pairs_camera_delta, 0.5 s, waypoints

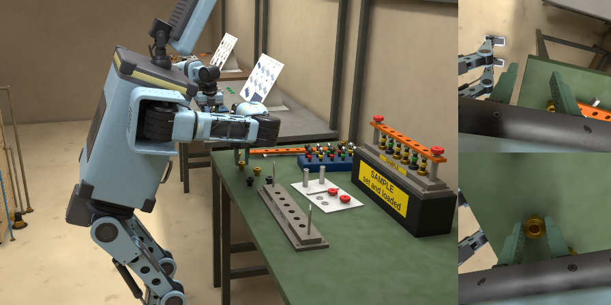R 50 38 1863, 0 93 36, 97 -8 21, 29. L -84 -140 2048, 0 93 36, 97 -8 22, 46. Base. Camera 731, 0 -93 -36

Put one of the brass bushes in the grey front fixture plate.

R: position x=+6 y=-28 z=-27 grip=-29
